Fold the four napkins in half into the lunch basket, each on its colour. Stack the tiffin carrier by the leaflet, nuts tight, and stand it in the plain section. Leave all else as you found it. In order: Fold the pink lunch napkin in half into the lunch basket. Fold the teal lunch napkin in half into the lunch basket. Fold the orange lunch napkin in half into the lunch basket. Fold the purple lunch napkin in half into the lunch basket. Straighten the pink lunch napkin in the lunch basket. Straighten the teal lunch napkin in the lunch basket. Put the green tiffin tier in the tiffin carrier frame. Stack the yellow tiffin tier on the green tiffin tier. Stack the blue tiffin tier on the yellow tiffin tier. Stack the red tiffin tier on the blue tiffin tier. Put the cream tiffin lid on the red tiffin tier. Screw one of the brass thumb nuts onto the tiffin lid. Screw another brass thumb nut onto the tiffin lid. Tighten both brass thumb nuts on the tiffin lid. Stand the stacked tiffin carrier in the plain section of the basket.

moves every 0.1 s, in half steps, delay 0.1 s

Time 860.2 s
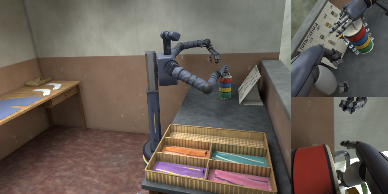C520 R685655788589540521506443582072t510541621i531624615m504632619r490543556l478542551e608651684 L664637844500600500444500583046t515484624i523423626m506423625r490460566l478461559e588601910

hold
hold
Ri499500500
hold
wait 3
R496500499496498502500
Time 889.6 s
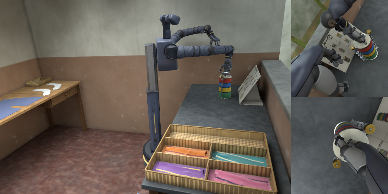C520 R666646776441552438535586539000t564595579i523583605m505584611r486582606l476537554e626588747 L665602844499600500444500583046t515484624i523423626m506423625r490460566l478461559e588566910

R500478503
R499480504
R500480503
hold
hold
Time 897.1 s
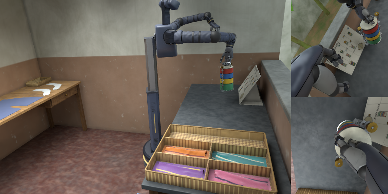C520 R653614742433551447540586532000t564595579i523584606m505584611r486582607l477537554e624555701 L665571843499600500444500583046t515484624i523423626m506423625r490460566l478461559e588535910

R465496421503514492500
R462494421503514492500
R461494423503514492500
R464490425503516492500
R463488427503516492500
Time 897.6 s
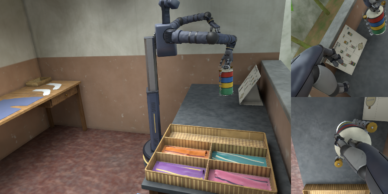C520 R643615720426551455543586527000t564595579i523584606m505584611r486582606l477537554e613555680 L665571843499600500444500583046t515484624i523423626m506423625r490460566l478461559e588534910

R461490425502516491500
R461492423502516491500e434488435
R459492421502516491500e429488439
R458488423502516491500e426490442
R457488425502516491500
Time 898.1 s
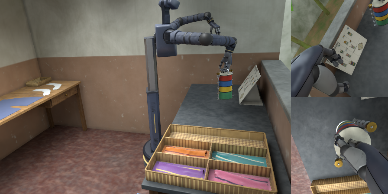C520 R633616699421551467547586520000t564595579i523583606m505584611r486582606l477537554e597554663 L664571843499600500444500583046t515484624i523423626m506423625r490460566l478461559e588534910

R457488427500516493500
R455488431500516493500
R453490432502516491500
R452492431502516491500
R453492429499514492500
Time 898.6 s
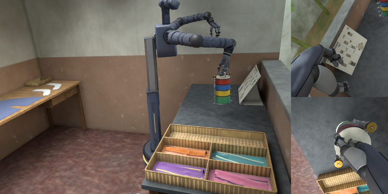C520 R620616679416551480549586512000t564595580i523583606m505584611r486582606l477537554e578554652 L664571843500600500444500583046t515484624i523423626m506423625r490460566l478461559e588534910

R452490431499514492500
R450488430499514492500
R447488430499512492500
R445488433499512492500
R444490435499512492500
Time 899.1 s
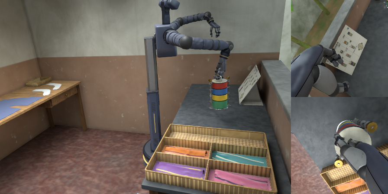C520 R607616659414551491551586505000t564595579i523584606m505584611r486582606l477537554e560554647 L664571843500600500444500583046t515484624i523423626m506423625r490460566l478461559e588534910

R445490436499512492500
R444490438499512492500
R443490439497512490500
R443492439496510492500
R441490438498510493500
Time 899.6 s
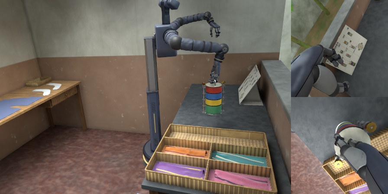C520 R592616641414551501551586499000t564595580i523583606m505584611r486582606l477537554e544553645 L664571843500600500444500583046t515484624i523423626m506423625r490460566l478461559e588534910

R439488439498512493500e441504505 Le500498500
R435486441497512490500
R436488442497510490500
R436490442496510492500
R438490443496510492500
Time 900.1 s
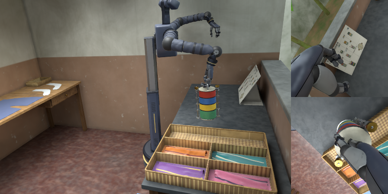C520 R575616624415551510551586494000t564595580i523583606m505584611r486582606l477537554e532553647 L664571843500600500444500583046t515484624i523423626m506423625r490460566l478461559e588534910

R440490447496508492500
R445490451496508492500
R448490453496508492500
R451488455496508492500
R453488459496506492500
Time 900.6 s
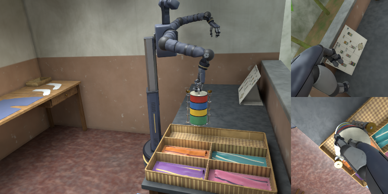C520 R559616608416551518550586489000t564595580i523583606m505584611r486581606l477537554e527553648 L664571843500600500444500583046t515484624i523423626m506423625r490460566l478461559e588534910

R460488467495506494500e486506505
R466488475495504494500
R473488480496502492500
R478488483496502492500
R487488490
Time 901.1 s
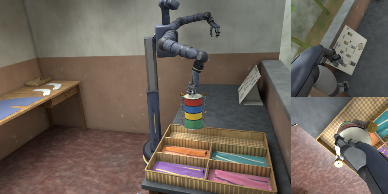C520 R548616599417551522549586487000t564595580i523584606m505584611r486581606l477537554e526553648 L664570843500600500444500583046t515484624i523423626m506423625r490460566l478461559e588534910

R494488495495502494500
R497488500
R499488502
hold
R501488506496500492500
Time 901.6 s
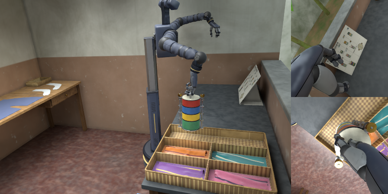C520 R545616596417551524548586486000t564595580i523583606m505584611r486582606l477537554e527553647 L664570843500600500444500583046t515484624i523423626m506423625r490460566l478461559e588534910

hold
hold
hold
hold
hold
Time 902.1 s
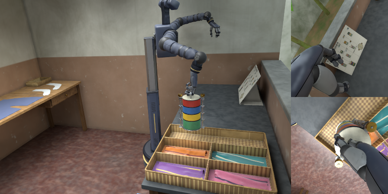C520 R545616596417551524549586486000t564595580i523583606m505584611r486582607l477537554e527553647 L664570843500600500444500583046t515484624i523423626m506423625r490460566l478461559e588534910

R502490507
R505492506
R504494508
R504496511
R503500512
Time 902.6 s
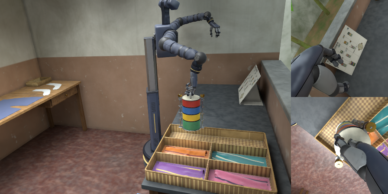C520 R546617596417551524549586486000t564595579i523583605m505584611r486582606l477537554e527553648 L664570843500600500444500583046t515484624i523423626m506423625r490460566l478461559e588534910

R503502512
R503502512
R502506514
R503506512
R504506511
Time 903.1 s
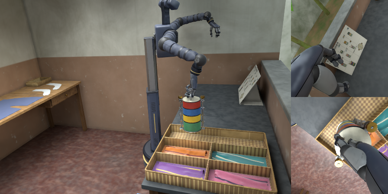C520 R546621598417550524548586486000t564595580i523584606m505584611r486582606l477537554e527553648 L664570843500600500444500583046t515484624i523423626m506423625r490460566l478461559e588534910

R504510511
R506512509
R504514508
R502514507
R501512506
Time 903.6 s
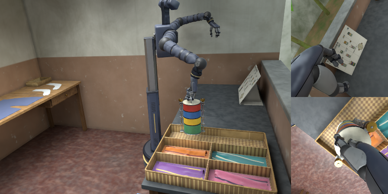C520 R546627600417550524548586486000t564595580i523583606m505584611r486581606l477537554e528554647 L664570843500600500444500583046t515484624i523423626m506423625r490460566l478461559e588534910

R501512506
R501512506
R502512504
R502510504
R502510504
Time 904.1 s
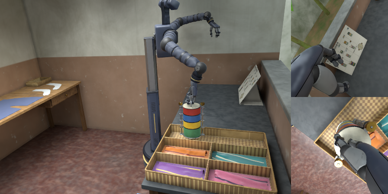C520 R546633600417550524548586486000t564595580i523583606m505584611r486581606l477537554e531555647 L664570843500600500444500583046t515484624i523423626m506423625r490460566l478461559e588534910

R502510504
R503508502
R502506504
R502502504
R502500504
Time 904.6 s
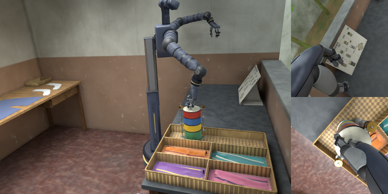C520 R546638600417550524548586486000t564595580i523583606m505584611r486581606l477537554e534555646 L664570843500600500444500583046t515484624i523423626m506423625r490460566l478461559e588534910

R499498504
R500494503
R500494503
hold
hold
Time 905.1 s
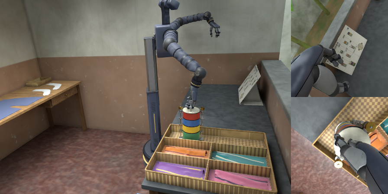C520 R546640600417551524549586486000t564595580i523583606m505584611r486582606l477537554e535556646 L664570843500600500444500583046t515484624i523423626m506423625r490460566l478461559e588534910

hold
hold
hold
hold
hold
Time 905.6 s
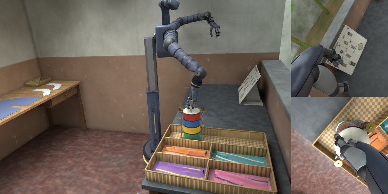C520 R546640600417550524548586486000t564595580i523583605m505584611r486582606l477537554e535556646 L664571843500600500444500583046t515484624i523423626m506423625r490460566l479461559e588534910

hold
R502490504
hold
hold
hold
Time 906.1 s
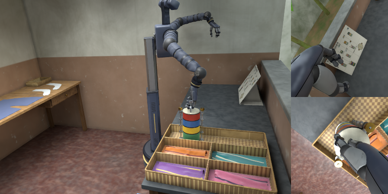C520 R546640600417551524549586486000t564595580i523583605m505584611r486582606l477537554e535556646 L664571843500600500444500583046t515484624i523423626m506423625r490460566l479461559e588534910

hold
hold
hold
hold
hold
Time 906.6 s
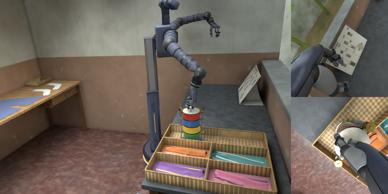C520 R546640600417551524549586486000t564595580i523583605m505584611r486582606l477537554e535556646 L664571843500600500444500583046t515484624i523423626m506423625r490460566l479461559e588534910

hold
hold
hold
R502492504
R504496505
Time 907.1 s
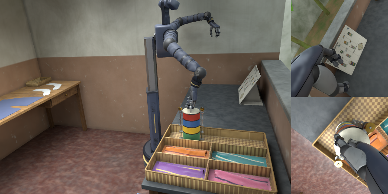C520 R546640600417551524549586486000t564595580i523583605m505584611r486582606l477537554e535556646 L664570843500600500444500583046t515484624i523423626m506423625r490460566l479461559e588534910

R504498505
R502498504
R501498506
R502498507
R504496505
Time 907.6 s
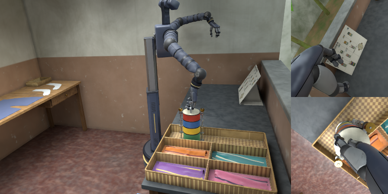C520 R546642600417551524549586486000t564595580i523583605m505584611r486582606l477537554e536556646 L664571843500600500444500583046t515484624i523423626m506423625r490460566l479461559e588534910

R502496504
R502496504
R502496504
R502496504
R500498503
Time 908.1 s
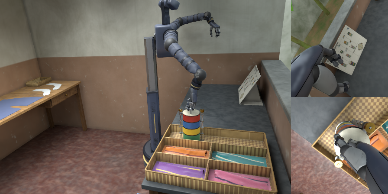C520 R546644601417551524549586486000t564595580i523583605m505584611r486582606l477537554e536556646 L664570843500600500444500583046t515484624i523423626m506423625r490460566l479461559e588534910

R502500501
R502502501e497494500
R503500502e497492500
R503500502e494494501
Re494496501
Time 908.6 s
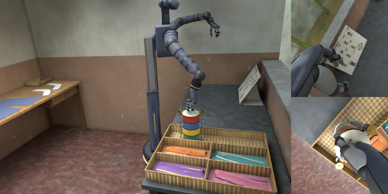C520 R546645601418552523550585485000t564595580i523581605m505584611r486580606l477537554e538555646 L664571843500600500444500583046t515484624i523423626m506423625r490460566l478461559e588534910

hold
R499498502
hold
hold
R498502499498498493500
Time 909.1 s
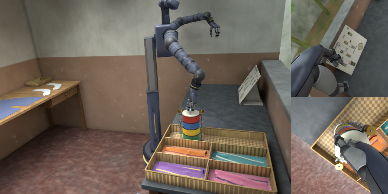C520 R547645601419553523551585484000t564595580i523581605m505584611r486579606l477537554e537555646 L664571843500600500444500583046t515484624i523423626m506423625r490460566l479461559e588534910

R496506495497496488500
R495506494498496486500
R495508494498498486500
R495508496496498485500
R497508500496500482500
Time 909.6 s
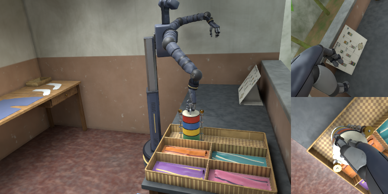C520 R546647600424562520560578484000t564595580i523580605m505584611r486578606l477537554e534555646 L664571844500600500444500583046t515484624i523423626m506423625r490460566l479461559e588534910

R499506502494500481500
R497504500494500481500
R497504500496500482500
R499506502496500482500
R500506500494500481500
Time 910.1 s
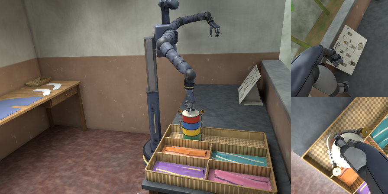C520 R546650600436575517572566481000t564595580i523580605m505584611r486579606l477537554e524554648 L664571844500600500444500583046t515484624i523423626m506423625r490460566l479461559e588534910

R500506500494500481500
R500506500495500484500
R503506500496500485500
R503504500496500485500
R503506500495500484500
